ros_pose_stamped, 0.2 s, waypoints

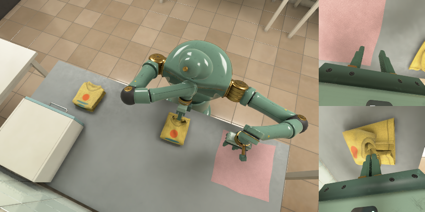R 409 -2 80, 45 2 -89, -89 -5 -45, 3. L 464 293 100, 8 -9 -99, 1 -100 9, 40. Base. Camera 760 42 1060, -35 -17 -92, -39 92 -2
right_pose: {position: {x: 0.4085, y: -0.0018, z: 0.0803}, orientation: {x: -0.707, y: 0.668, z: -0.162, w: 0.165}}
right_gripper: {position: 0.0027}
left_pose: {position: {x: 0.4639, y: 0.2935, z: 0.0998}, orientation: {x: 0.998, y: 0.006, z: 0.041, w: 0.045}}
left_gripper: {position: 0.0396}
base: {forward: 0.0000, left: 0.0000, turn_left: 0.000}

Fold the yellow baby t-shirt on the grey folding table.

right_pose: {position: {x: 0.3969, y: -0.0030, z: 0.0636}, orientation: {x: -0.707, y: 0.668, z: -0.162, w: 0.164}}
right_gripper: {position: 0.0053}
left_pose: {position: {x: 0.4641, y: 0.2938, z: 0.1003}, orientation: {x: 0.998, y: 0.007, z: 0.035, w: 0.046}}
base: {forward: 0.0001, left: -0.0003, turn_left: 0.000}
